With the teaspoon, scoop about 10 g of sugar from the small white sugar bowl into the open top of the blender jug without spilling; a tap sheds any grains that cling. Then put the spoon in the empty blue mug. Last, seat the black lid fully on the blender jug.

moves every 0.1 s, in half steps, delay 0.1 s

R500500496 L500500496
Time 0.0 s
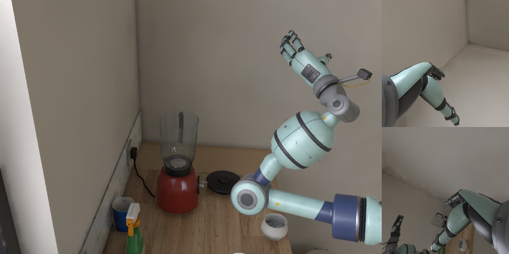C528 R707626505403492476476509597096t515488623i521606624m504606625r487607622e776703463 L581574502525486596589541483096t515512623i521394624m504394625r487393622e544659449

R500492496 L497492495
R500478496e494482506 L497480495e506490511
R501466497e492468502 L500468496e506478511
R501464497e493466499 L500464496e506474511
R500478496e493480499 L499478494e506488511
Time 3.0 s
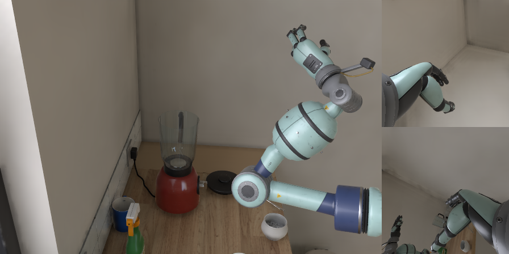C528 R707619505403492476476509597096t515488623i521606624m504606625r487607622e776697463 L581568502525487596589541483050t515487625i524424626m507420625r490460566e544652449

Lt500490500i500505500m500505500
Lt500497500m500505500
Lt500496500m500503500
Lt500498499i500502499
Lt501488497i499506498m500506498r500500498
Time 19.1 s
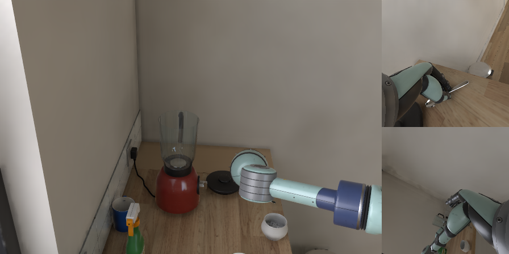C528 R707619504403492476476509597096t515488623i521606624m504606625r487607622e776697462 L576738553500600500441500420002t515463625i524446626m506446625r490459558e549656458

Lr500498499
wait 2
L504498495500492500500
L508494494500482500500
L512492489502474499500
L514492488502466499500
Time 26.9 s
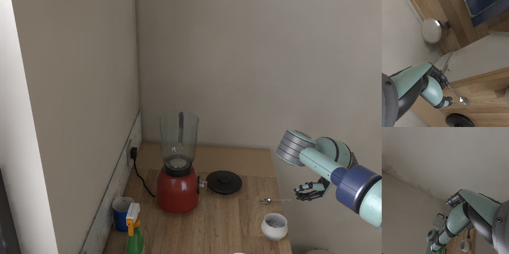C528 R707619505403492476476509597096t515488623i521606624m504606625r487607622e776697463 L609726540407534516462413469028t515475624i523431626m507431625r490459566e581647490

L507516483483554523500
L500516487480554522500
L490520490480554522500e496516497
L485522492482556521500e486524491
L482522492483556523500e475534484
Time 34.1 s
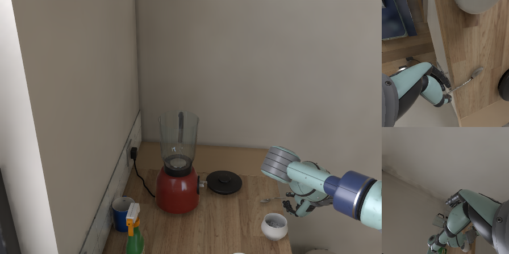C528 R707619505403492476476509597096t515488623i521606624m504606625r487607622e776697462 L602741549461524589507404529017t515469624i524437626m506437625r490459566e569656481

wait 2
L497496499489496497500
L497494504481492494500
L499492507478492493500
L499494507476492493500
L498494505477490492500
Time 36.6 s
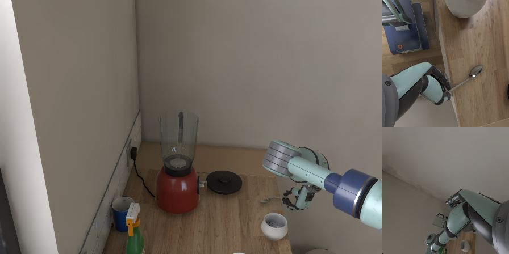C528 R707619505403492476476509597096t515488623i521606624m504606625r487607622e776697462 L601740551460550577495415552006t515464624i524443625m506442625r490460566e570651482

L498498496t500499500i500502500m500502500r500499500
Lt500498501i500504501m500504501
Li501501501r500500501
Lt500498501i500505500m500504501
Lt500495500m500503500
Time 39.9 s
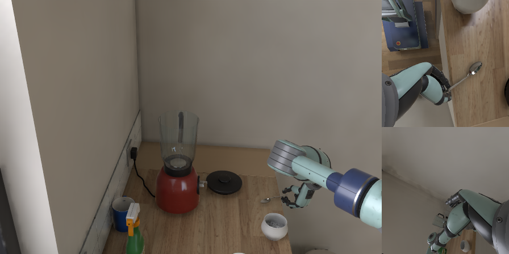C528 R707619505403492476476509597096t515488623i521606624m504606625r487607622e776697462 L600741555454549574494415552009t515465624i524441625m506441625r490460567e574652485

Lt500495500i500505500m500505500
Lt500495500i500505500m500505500
Lt500499500i500501500m500501500
Lt500493497i499503498m500502498r500500498
Lt501486494i498505497m499505496r500500497
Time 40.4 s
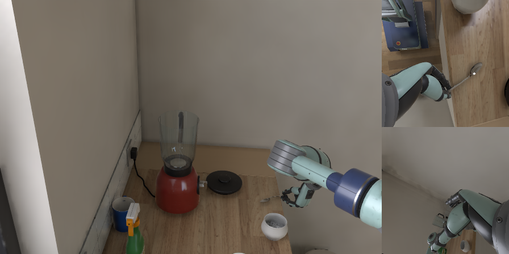C528 R707619505403492476476509597096t515488623i521606624m504606625r487607622e776697462 L600741555454549574494415552000t515461625i524446626m506447626r490460567e574652485

Lt501483493i498508497m499507496
Lr500500497
L498496496501500502500r500500497
L500478496504500503500i498508497
L499460494506500503500r500500497e512484509
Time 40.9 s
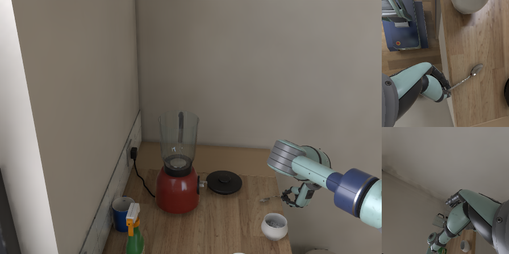C528 R707619505403492476476509597096t515488623i521606624m504606625r487607622e776697462 L600740555453548574495415552000t515459624i524446625m506447625r490460562e574652485

L495448491511498508500
L490444485518494513500r500499497
L482458475522492515500
L476472472527494517500
L473482471528494519500r500499498
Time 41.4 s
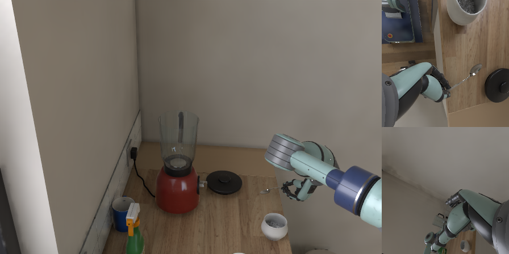C528 R707619504403492476476509597096t515488623i521606624m504606625r487607622e776697462 L598728552447534578501408540000t515459624i523446625m506448625r490459558e571646483

L474484473527492517500
L481486476521494514500
L485490481515496510500r500499499
L492494489510498506500
hold
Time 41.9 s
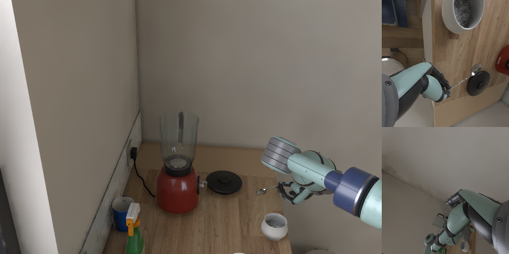C528 R707619505403492476476509597096t515488623i521606624m504606625r487607622e776697462 L592723546440509580513403520000t515459624i523446625m506448625r490458556e569648481

hold
hold
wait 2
L501496497
hold
L501498497
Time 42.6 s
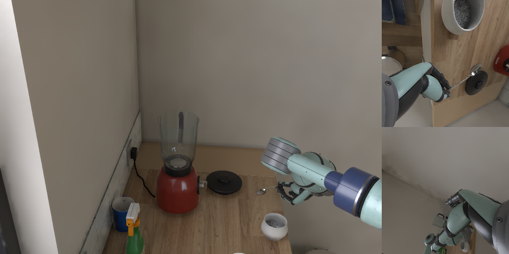C528 R707619505403492476476509597096t515488623i521606624m504606625r487607622e776697462 L592722546440507580514403518000t515459624i523446625m506448625r490457556e569648481

hold
hold
L498480488506496494500
L495458478512492489500
L492436468521486484500
L493422461527482479500t500486494i499509496
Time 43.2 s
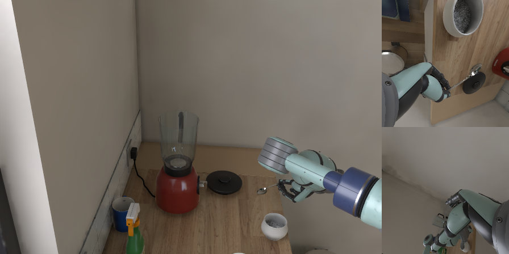C528 R707619505403492476476509597096t515488623i521606624m504606625r487607622e776697462 L591718544438506578509401514000t515459624i523446625m506448625r490457556e566647479

Re494500506 L492414456531482477500e471476470
L491414457532482476500e472478469
L492424459532480476500e477484474
L493438461531480474500
L494454463531480474500
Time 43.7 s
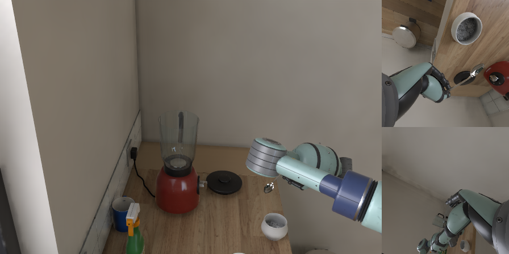C528 R707619505403491476476509597096t515488623i521606624m504606625r487607622e776697462 L589695532425500566484403482000t515459624i524447625m506447625r490457556e555641467

L494474463531480477500
L493484465532480476500
L493488465531480474500
L493490465531480474500
L493492465531480477500
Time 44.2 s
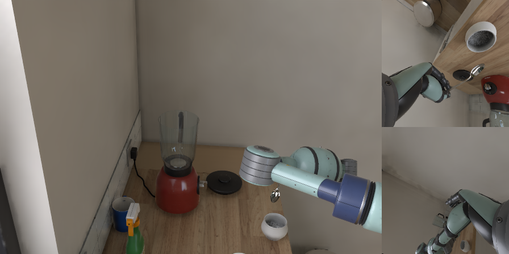C528 R707619505403492476476509597096t515488623i521606624m504606625r487607622e776697462 L587688522414502550468420450000t515459624i524447625m506447625r490457556e549643459

L493500470531480477500
L498510479529484478500
L499518489523488483500
L500520496514490488500
L501512497506494494500
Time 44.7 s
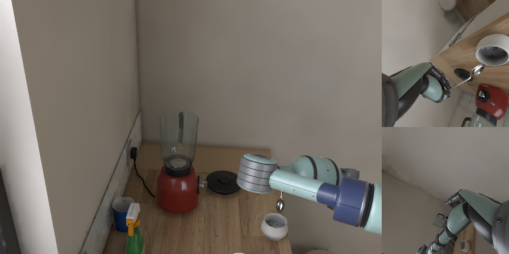C528 R707619505403492476476509597096t515488623i521606624m504606625r487607622e776697462 L585691517408509538464442426000t515459624i524447625m506447625r490457556e548647456

hold
hold
hold
L497518490511502499500
L494538485520504499500
L495544487516504500500e510518515
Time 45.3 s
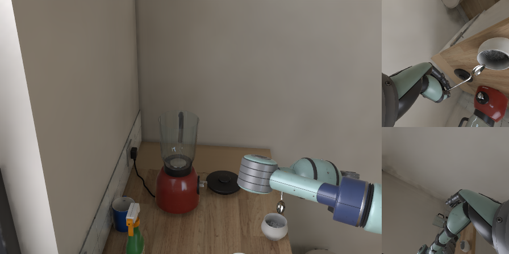C528 R707619505403492476476509597096t515488623i521606624m504606625r487607622e776697462 L585694516407509537464447423000t515459624i524447625m506447625r490457556e548648456

L498542492
L500542496500500500500
L501544497496500500500
L502540499488500504500
L502534499479500507500
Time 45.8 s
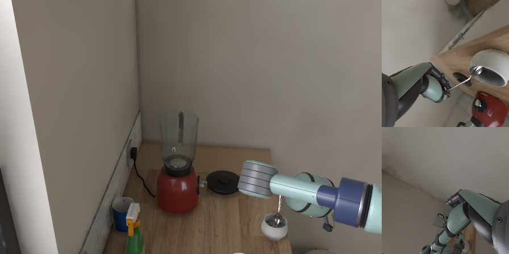C528 R707619505403492476476509597096t515488623i521606624m504606625r487607622e776697462 L585705515408506539463452421000t515459624i524447625m506447625r490457556e549653458

L500528500471500509500
L501522502467500511500
L503520501464500510500
L502520499464500510500
L500520500464500510500e525494534
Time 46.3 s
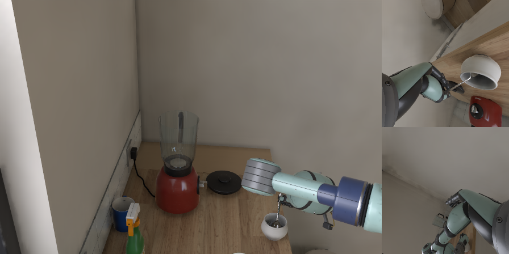C528 R707619505403492476476509597096t515488623i521606624m504606625r487607622e776697462 L585714516407509536469429437000t515459624i524447625m506447625r490457556e553654463

L501518502464500510500e529494537
L503514505465500512500e532496539
L503512510465500512500
L504510512464500510500
L507510512464500510500
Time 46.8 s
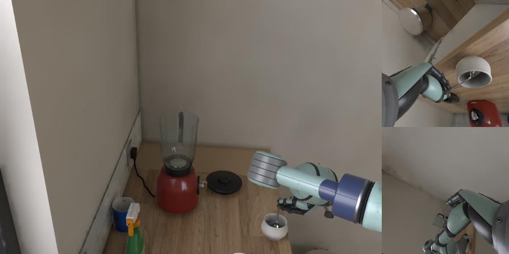C528 R707619505403492476476509597096t515488623i521606624m504606625r487607622e776697462 L585719517406511533477409465000t515459624i524447625m506447625r490457556e558653470

L505510513464500510500
L505508513465500512500
L505508513465500512500
L504510512464500510500
L505508509464500510500
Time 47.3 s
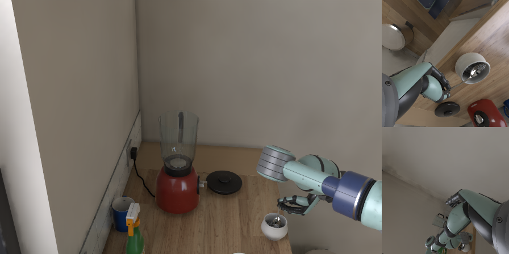C528 R707619505403492476476509597096t515488623i521606624m504606625r487607622e776697462 L587722522405512529487401499000t515459624i524447625m506447625r490457556e566653478

L504506507465500512500
L503504505467500511500
L502502504471500509500e546506530
L500500500482500505500
hold
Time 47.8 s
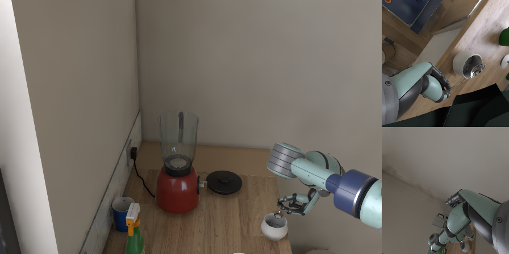C528 R707619505403492476476509597096t515488623i521606624m504606625r487607622e776697462 L588724524404512525496405530000t515459624i524447625m506447625r490457556e575654485

hold
hold
hold
hold
hold
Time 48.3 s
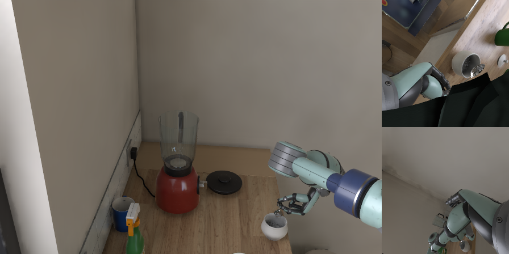C528 R707619504403492476476509597096t515488623i521606624m504606625r487607622e776697462 L588724524404512525497406533000t515459624i524447625m506447625r490457556e575654485

L493480499499502503500
L483460502499506503500
L475442504500510500500
L470428507500514500500
L464416510499516503500
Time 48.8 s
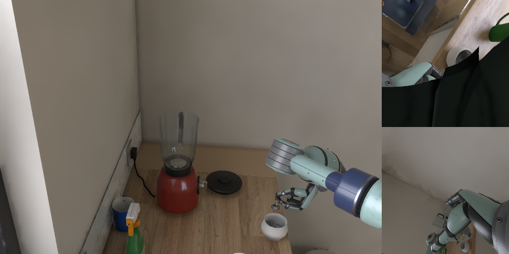C528 R707619505403492476476509597096t515488623i521606624m504606625r487607622e776697462 L585717526405511529499406533000t515459624i524447625m506447625r490457556e571649483

L459410513499516503500
L457412514498514501500e477458478
L456414515499514503500e478456476
L455416517501514502500
L453418518501514502500
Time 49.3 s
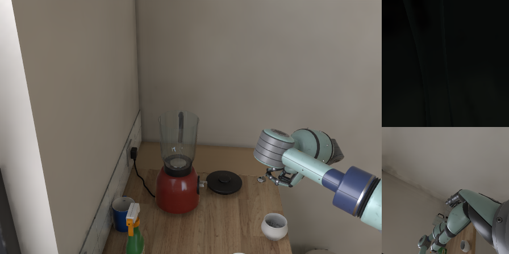C528 R707619505403492476476509597096t515488623i521606624m504606625r487607622e776697462 L574693531410511543505406534000t515459624i524447625m506447625r490457556e560636473

L451418519501514502500
L450422520498512501500
L450424520498512501500
L450424520501512502500
L451424522501512502500
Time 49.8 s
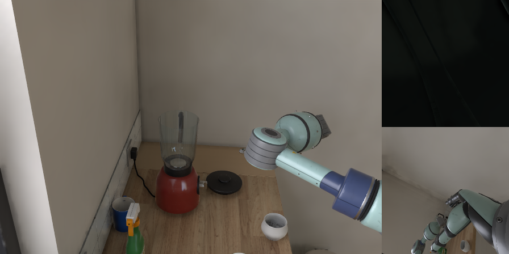C528 R707619505403492476476509597096t515488623i521606624m504606625r487607622e776697463 L560672537417511554509406533000t515459624i524447625m506447625r490457556e552630461

L448426521500514500500e498482492
L444432523500514500500e499484494
L439440526501512502500e503488501
L433456527501510502500e506492506
L427466530501510502500e506492506
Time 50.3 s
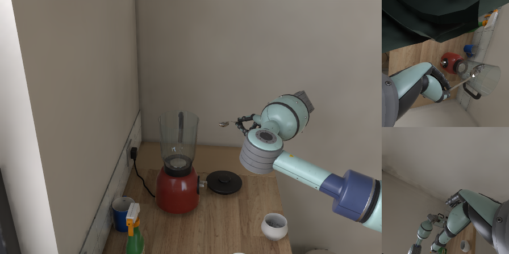C528 R707619504403492476476509597096t515488623i521606624m504606625r487607622e776697462 L545653545424511564514406532000t515459624i524447625m506447625r490457556e547628452

L424478532500510500500
L424490532500508500500
L427500528501508502500
L435502526501506502500
L449502518500504500500
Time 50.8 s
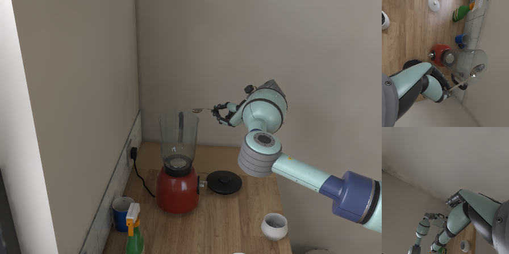C528 R707619505403492476476509597096t515488623i521606624m504606625r487607622e776697462 L525648555429510570517406530000t515459624i524447625m506447625r490457556e546628450

L465502512502504499500
L484502504
L496500497
hold
hold
Lt501485494i497509496
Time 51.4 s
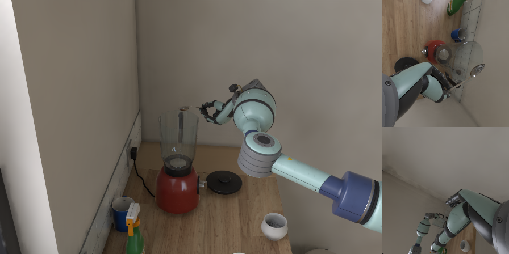C528 R707619505403492476476509597096t515488623i521606624m504606625r487607622e776697462 L516649559431510572517406529000t515459624i524447625m506447625r490457556e546629451

L500498496
L498494496506500494500
L497488495515500490500
L499482494522500486500
L499478494526498481500
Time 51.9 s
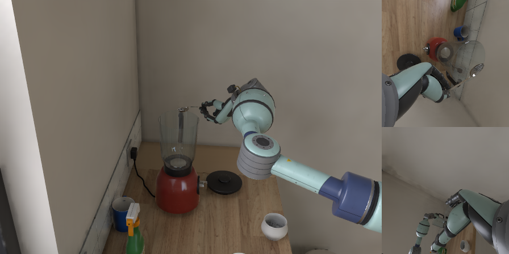C528 R707619505403492476476509597096t515488623i521606624m504606625r487607622e776697462 L516648559432508573512403522000t515459624i523447625m506447625r490457556e546630450

L496476493529498478500
L497476495531500477500
L498476496532500479500
L498478496530498479500
L497478495530498479500
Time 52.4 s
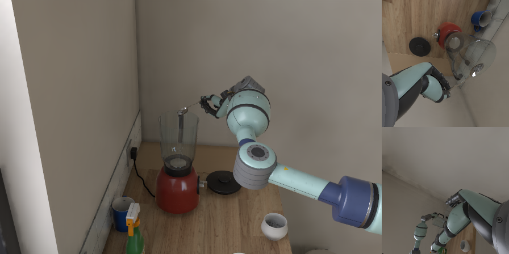C528 R707619505403492476476509597096t515488623i521606624m504606625r487607622e776697462 L515641559431501573492401493000t515459624i523447625m506447625r490457556e543632443

L496476493532500479500
L493480490531498477500
L489484488528496476500
L487488484528496476500
L483490482527496474500
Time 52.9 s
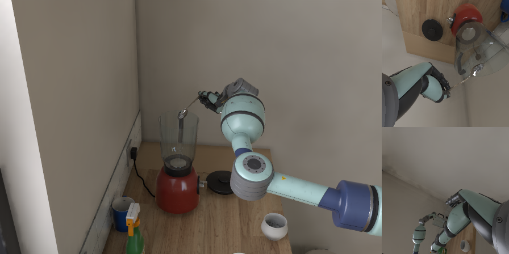C528 R707619505403492476476509597096t515488623i521606624m504606625r487607622e776697462 L513636557429495570472411465000t515459624i523447625m506447625r490457556e540636437

L483490482527496474500
L483490482528496476500
L483490482528496476500
L484488483527496474500
L484488483527496474500i499508497
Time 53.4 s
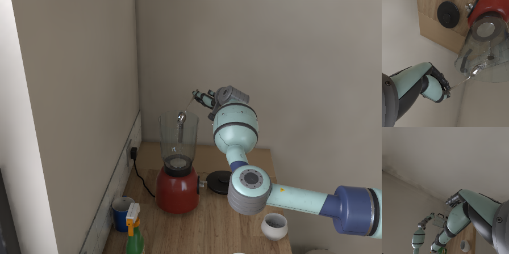C528 R707619505403492476476509597096t515488623i521606624m504606625r487607622e776697462 L508634553424495565455432442000t515459624i523447625m506447625r490457556e538640429

L484490483526496477500
L485490485524498478500
L485492485521498480500
L489492488517498484500
L493492490512498489500
